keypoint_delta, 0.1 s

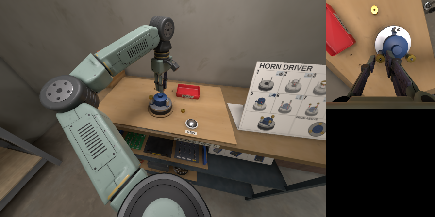R -5 316 477, 0 100 0, -66 0 -75, 27. Base. Camera 437, 0 70 71, 100 0 0

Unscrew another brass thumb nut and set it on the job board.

R500500500513500481488500518 B500500500
